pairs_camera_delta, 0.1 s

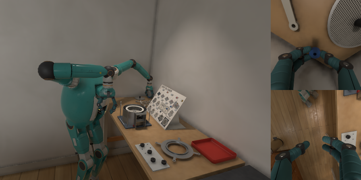R -170 125 1003, -7 96 26, 96 0 27, 31, tips 0 -24 145, 12 24 146, -12 23 146. L 168 79 2040, 1 91 41, -86 -20 47, 20, tips 0 18 145, 12 -19 146, -12 -19 147. Base. Camera 615, 8 -96 -25

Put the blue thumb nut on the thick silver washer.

R: position x=-1 y=+0 z=+0 grip=+1 thumb thumb_x=+0 thumb_y=+0 thumb_z=+0 index index_x=+0 index_y=+0 index_z=+0 middle middle_x=+0 middle_y=+0 middle_z=+0 | L: position x=-4 y=-23 z=-30 rotation rx=-0.8 ry=+4.9 rz=+1.3 grip=-15 thumb thumb_x=+0 thumb_y=-15 thumb_z=-6 index index_x=+0 index_y=+12 index_z=-4 middle middle_x=+0 middle_y=+12 middle_z=-4 | base forward=+0 left=+0 turn_left=+0.0
